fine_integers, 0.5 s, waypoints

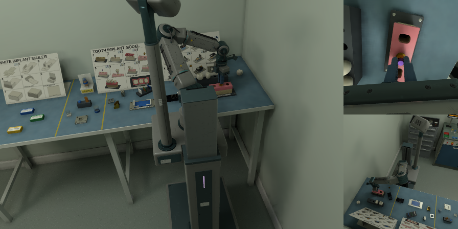R 425 -229 95, 0 0 -100, -96 -29 -1, 11. Base. Camera -993 124 1032, 78 -1 -63, -9 -99 -10
42455,-22921,9550,-25176,18677,-13,1097,0,0,0

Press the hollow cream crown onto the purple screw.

42407,-22924,9609,-25161,18683,-23,2997,5,-4,5
